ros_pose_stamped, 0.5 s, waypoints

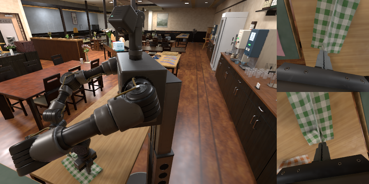R 508 -77 77, -1 0 -100, 73 69 0, 2. L 345 96 75, 0 0 -100, -73 -68 0, 2. Base. Camera 161 645 841, -17 -88 -45, -98 19 0
right_pose: {position: {x: 0.5081, y: -0.0768, z: 0.0767}, orientation: {x: -0.396, y: -0.918, z: 0.000, w: 0.003}}
right_gripper: {position: 0.0017}
left_pose: {position: {x: 0.3449, y: 0.0964, z: 0.0754}, orientation: {x: -0.917, y: 0.399, z: -0.001, w: 0.002}}
left_gripper: {position: 0.0016}
base: {forward: 0.0000, left: 0.0000, turn_left: 0.000}

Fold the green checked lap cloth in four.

right_pose: {position: {x: 0.5208, y: -0.0639, z: 0.0467}, orientation: {x: -0.404, y: -0.915, z: 0.000, w: -0.001}}
right_gripper: {position: 0.0016}
left_pose: {position: {x: 0.3575, y: 0.1092, z: 0.0454}, orientation: {x: -0.914, y: 0.405, z: -0.002, w: 0.002}}
left_gripper: {position: 0.0000}
